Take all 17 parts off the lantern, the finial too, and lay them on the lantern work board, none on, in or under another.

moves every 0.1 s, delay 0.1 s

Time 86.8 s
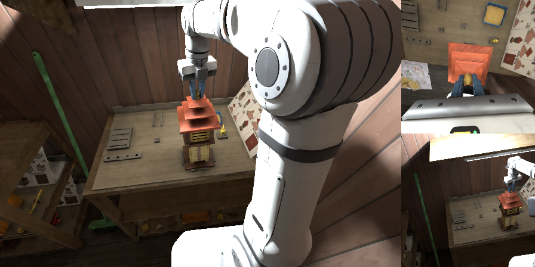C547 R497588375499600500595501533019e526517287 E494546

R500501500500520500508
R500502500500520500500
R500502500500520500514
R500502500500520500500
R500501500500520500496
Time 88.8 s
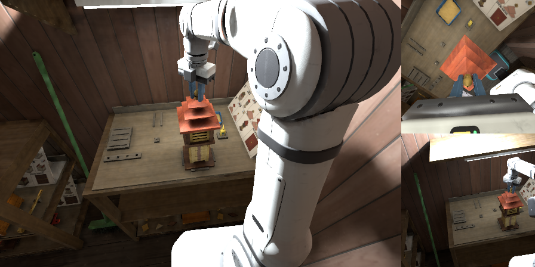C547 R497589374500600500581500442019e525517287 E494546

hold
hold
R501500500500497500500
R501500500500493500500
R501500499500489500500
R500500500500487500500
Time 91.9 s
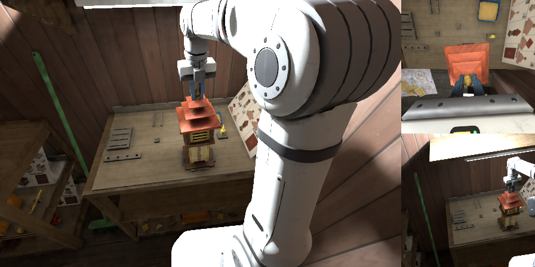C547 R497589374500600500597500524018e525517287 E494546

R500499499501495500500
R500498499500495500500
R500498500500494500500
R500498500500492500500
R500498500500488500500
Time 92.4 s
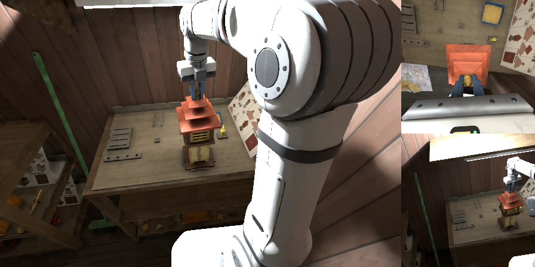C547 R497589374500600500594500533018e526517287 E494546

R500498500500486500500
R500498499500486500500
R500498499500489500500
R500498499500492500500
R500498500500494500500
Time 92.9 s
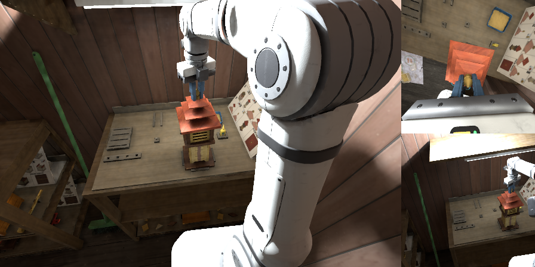C547 R497589374500600500586500552018e525517287 E494546

R500498500500495500500
R500499500500495500500
R500499500500495500500
R500499500500491500500
R500498500500488500500
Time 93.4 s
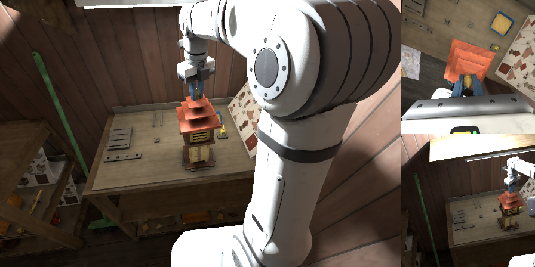C547 R497589374501600500580500559017e525517287 E494546

R500498499500486501500
R500498499500486501500
R500498499500489500500
R499498499500493500500
R500498499500495500500
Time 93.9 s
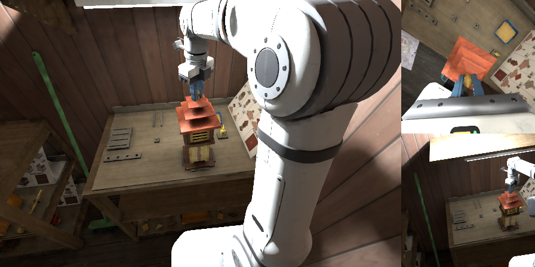C547 R497589374500600500567500575018e525517287 E494546

R500498500500496500500
R500498500500497500500
R500498500500497500500
R500499499500496500500
R500499499500495500500
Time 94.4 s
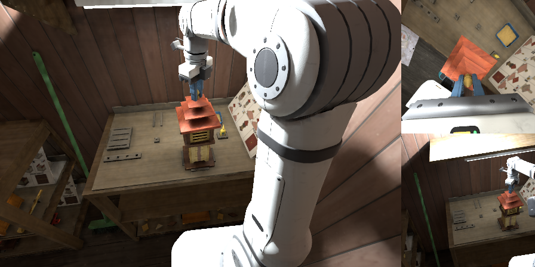C547 R497589374500600500561500579018e525517287 E494546

hold
R500498500
hold
hold
hold
R500499499500498500500
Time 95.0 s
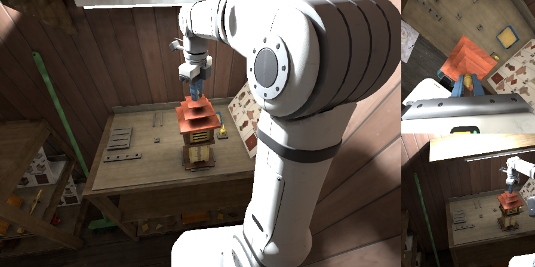C547 R497589374500600500558500582018e525517287 E494546

R501499499500495500500
R501499500500493500500
R500500500500501500500
hold
hold
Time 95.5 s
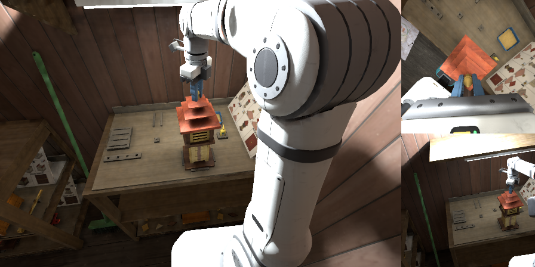C547 R497589374500600500556500583018e525517287 E494546

R500498499
hold
hold
R500498500500498500500
R500498500500496500500
R500499500500494500500
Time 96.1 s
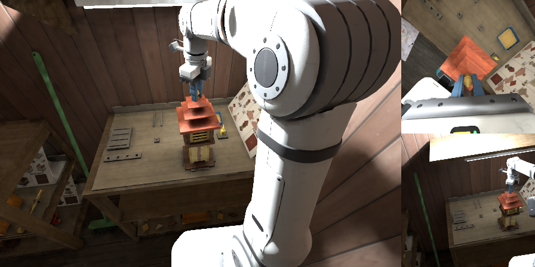C547 R497589374500600500555500584018e525517287 E494546

R500499499500492500500
R500498499500491500500
R500498499500490500500
R500498499500492500500
R500500500500501500500
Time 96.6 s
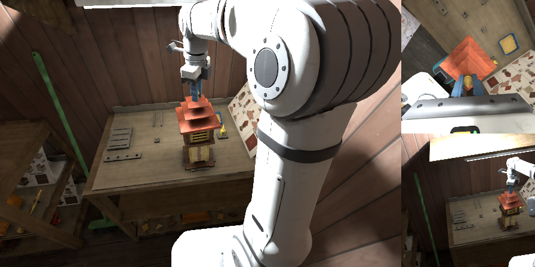C547 R497589374501600500542500591018e525517287 E494546

hold
R500499500
hold
hold
R500499500500497500500
R500499500500494500500
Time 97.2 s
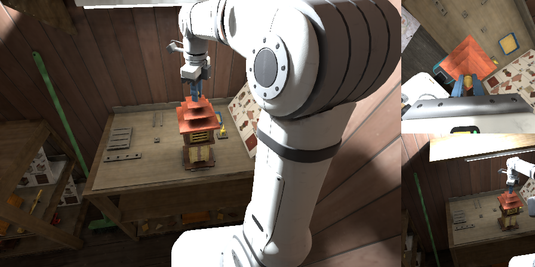C547 R497589374500600500544500590018e525517287 E494546

R500498500501490500500
R501498499501487500500
R500498499500486500500
R500498499500486500500
R500498500500489500500
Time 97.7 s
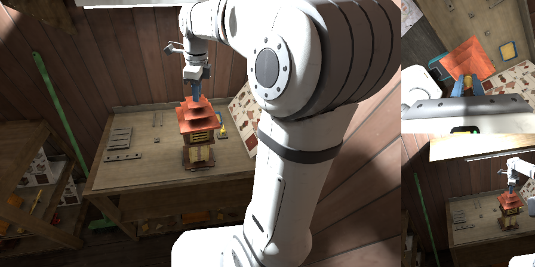C547 R497589374500600500526499596018e525517287 E494546

R500498499500492500500
R500498500500495500500
R500498500500495500500
R500498499500495500500
R501498499500494501500
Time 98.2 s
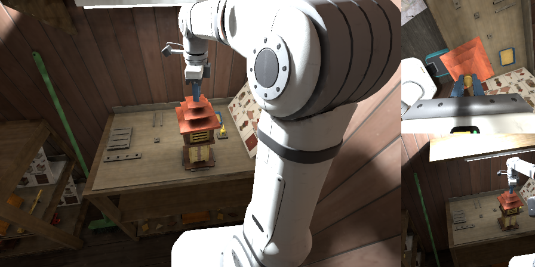C547 R497589374500600501514499599018e525517287 E494546

R501498499500491501500
R501498500500488500500
R500498500500486500500
R499498499500486500500
R500498499500489500500
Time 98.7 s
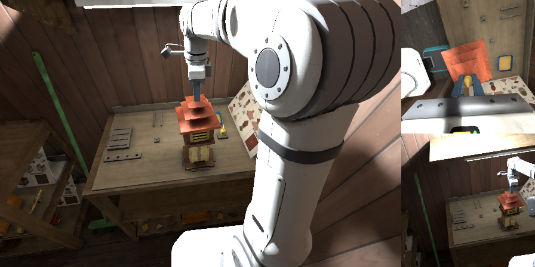C547 R497589374500600501496499600018e526517286 E494546

R500498499500492500500
R500498500500495500500
R500498500500495500500
R500499499500495500500
R500499499500494500500
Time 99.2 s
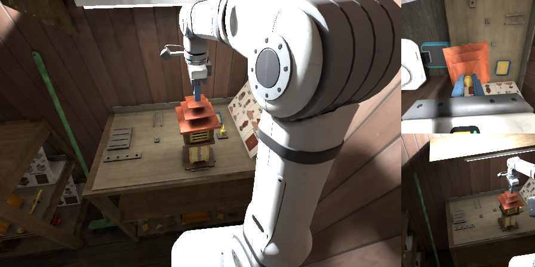C547 R497589374500600501484499599018e526517286 E494546

R500499499500492500500
R500498500500488500500
R500498500500486500500
R500498500500486500500
R500498499500489500500
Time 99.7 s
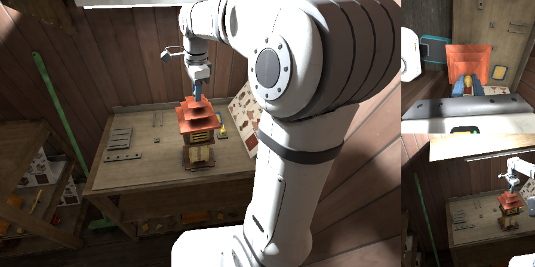C547 R497589374500600501467499594018e526517286 E494546

R500498499500492500500
R500498499500494500500
R500498500500495500500
R500499500500495500500
R500499499500495500500
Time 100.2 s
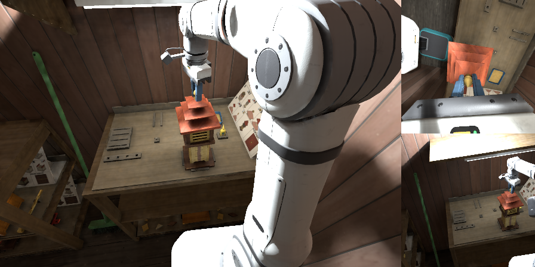C547 R497589374500600501456499590018e526517286 E494546

R500499499500491500500
R499498499499488501500
R499498500499486501500
R500498500500486500500
R500498500500489500500
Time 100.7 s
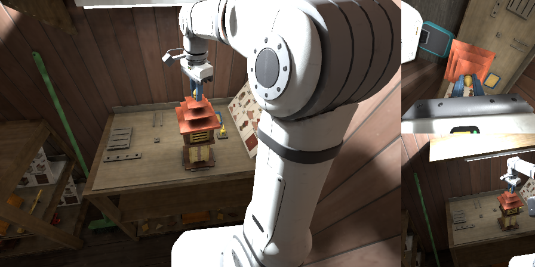C547 R497589374499600500440499580018e525517286 E494546

R500498499500492500500
R500498499500494500500
R500498499500495500500
R500498500500495500500
R500498500500495500500
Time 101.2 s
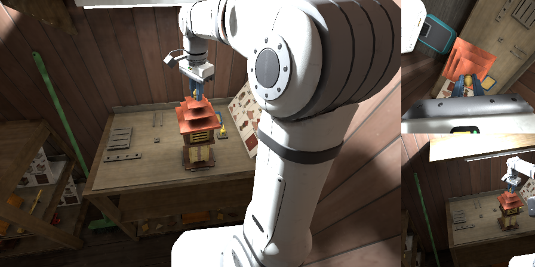C547 R497589374500600500431499572018e525517286 E494546

R500499500500492500500
R500498499500488500500
R501498499500485500500
R500499500500486500500
R500499500500490500500
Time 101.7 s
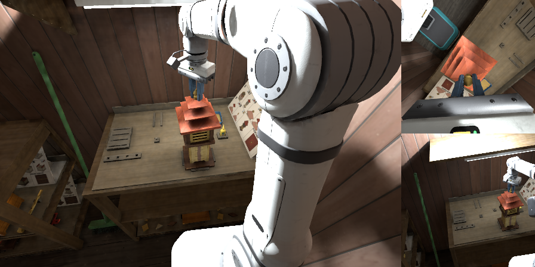C547 R497588374500600500419500559018e525517286 E494546

R500499500500493500500
R500498499500495501500
R501498499500496501500
R500498500500497500500
R500499500500497500500
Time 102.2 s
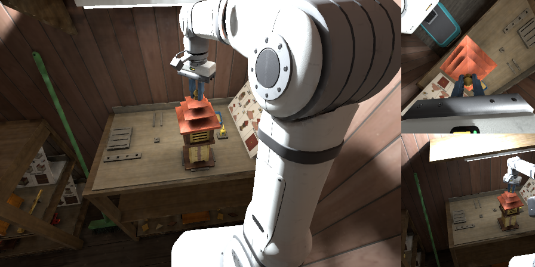C547 R497588374499600500413499550018e526517286 E494546

R500499500500496500500
R500498499500495500500
R500498500
R500498500
hold
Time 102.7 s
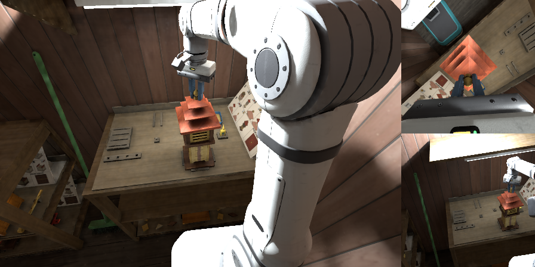C547 R497589375500600500411500545018e525517287 E494546

hold
R500500500
R500500500
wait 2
R500498499500500500514
R500499499500500500510
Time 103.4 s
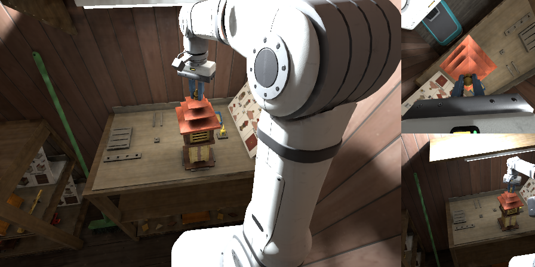C547 R497589375500600500411500545018e525517287 E494546

hold
hold
hold
hold
hold
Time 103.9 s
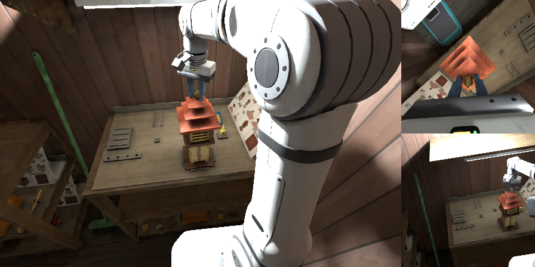C547 R497589374500600500411500545028e525517287 E494546

R500500500500519500500
R500500500500538500500
R500499500500548500500
R500499500500549500500
R500499500500549500500
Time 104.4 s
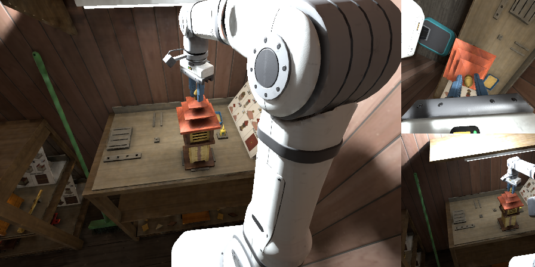C547 R497589374500600500444500583028e525517287 E494546

R500500499500549500500
R500500499500549500500
R500500500500549500500
R500500500500548500500
R500500500500548500500
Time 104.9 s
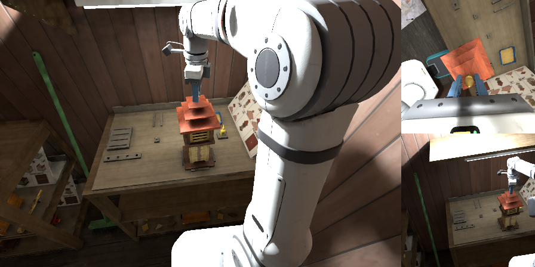C547 R497589374500600501527499596028e525517287 E494546

R500500500500549500500
R500500500500549500500
R501500500500549500500
R501500500500549500500
R501499500500549500500
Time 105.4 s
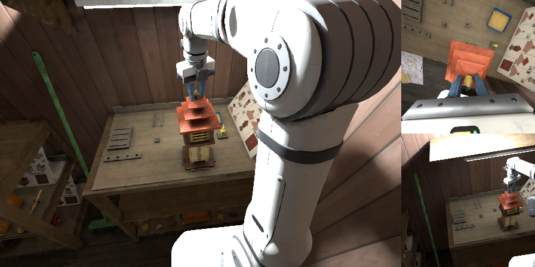C547 R497589374501600501591499542028e525517286 E494546

R500500500500545500500
R500500500500529500500
R500500500500512500500
hold
hold
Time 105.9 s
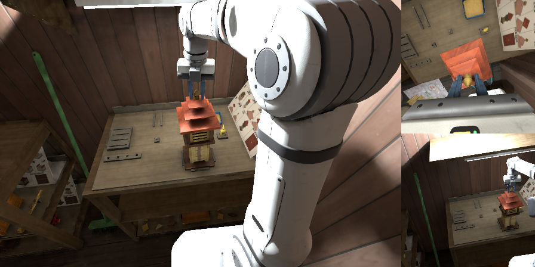C547 R497589374501600500600499491028e525517287 E494546

R500500500500519500500
R500500500500538500500
R500500500500548500500
R500499500500549500500
R500499499500549500500
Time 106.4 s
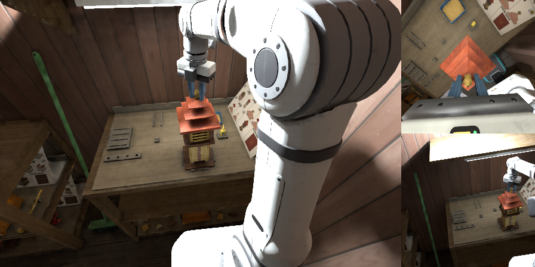C547 R497589374501600500583499444028e525517287 E494546

R500499499500549500500
R499500500500549500500
R499500500500549500500
R500500500500548500500
R501500500500548500500
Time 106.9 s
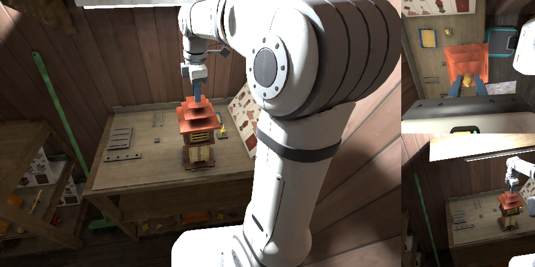C547 R497589374501600499511499401028e525517287 E494546

R501500500501549500500
R500500499501546500500
R499499499500530500500
hold
hold
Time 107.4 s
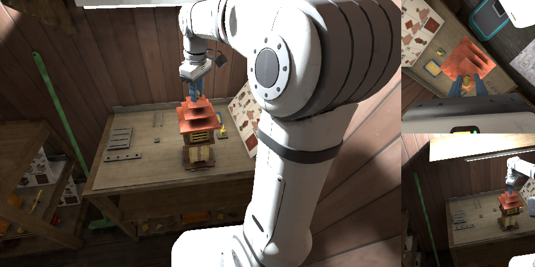C547 R497588374500600499445499417028e525517287 E494546

hold
R500500500
R500500502
hold
hold
hold
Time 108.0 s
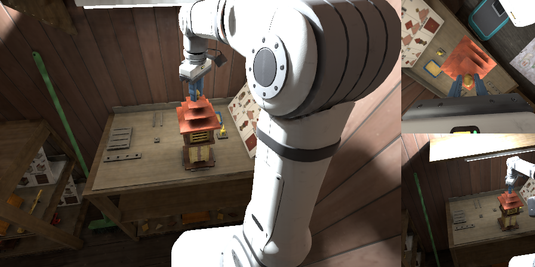C547 R497588375500600499445499417028e525517287 E494546

R500500499500500500472
hold
hold
hold
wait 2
R500499500500492500500
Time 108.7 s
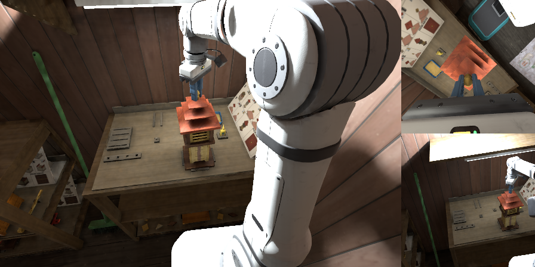C547 R497589375500600499445499417018e525517287 E494546

R500498500501485500500
R500498500501481500500
R500498500500481500500
R500498500500485500500
R500498500500490500500
